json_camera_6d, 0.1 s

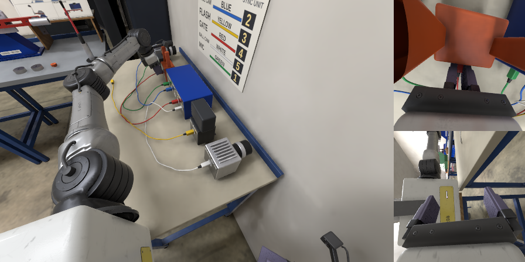R 140 267 286, -84 -28 46, 31 46 84, 94. L -211 -332 790, 28 50 82, 38 72 -58, 13. Base. Head 69 52. Camera 1270, 0 -62 -78
{"right": {"position": [0.140, 0.267, 0.286], "rotation": [0.446, -0.844, 0.298, 0.306, 0.457, 0.835], "gripper": 0.094}, "left": {"position": [-0.211, -0.332, 0.790], "rotation": [0.880, -0.475, -0.013, 0.381, 0.723, -0.576], "gripper": 0.013}, "base": [0.000, 0.000, 0.000], "head": [1.200, 0.901]}

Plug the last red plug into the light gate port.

{"right": {"position": [0.143, 0.266, 0.286], "rotation": [0.446, -0.845, 0.296, 0.308, 0.455, 0.835], "gripper": 0.094}, "left": {"position": [-0.201, -0.335, 0.792], "rotation": [0.878, -0.478, -0.022, 0.381, 0.726, -0.573], "gripper": 0.000}, "base": [0.000, 0.000, 0.000], "head": [1.198, 0.901]}
